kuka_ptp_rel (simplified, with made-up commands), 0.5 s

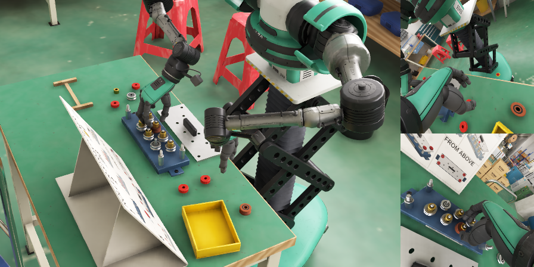R joints 79 35 -91 119 34 -85 87, 451 -24 62, 0 0 -100, 100 0 0, 28, tips 15 25 124, 24 68 126, 7 69 125, -10 40 66, -21 39 59. L joints 102 68 -108 104 125 -85 -105, 374 255 93, 0 0 -100, 71 71 0, 41, tips 15 -18 124, 24 -75 126, 7 -75 125, -10 -40 66, -21 -39 60. Torso joints 245. Base. Camera 997 1161 1053, -40 -67 -62, -88 48 5

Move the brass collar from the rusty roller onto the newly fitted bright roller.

R: PTP_REL {A1 -0.80, A2 -0.09, A3 -0.55, A4 -0.60, A5 -1.07, A6 0.73, A7 0.21}
R: GRIP(26.7)
R: SET_thumb({thumb_x 0.1, thumb_y 1.1, thumb_z 0.0})
R: SET_index({index_x 0.0, index_y -1.5, index_z -0.2})
R: SET_middle({middle_x 0.0, middle_y -3.1, middle_z 0.0})
R: SET_ring({ring_x 0.1, ring_y 0.0, ring_z 1.0})
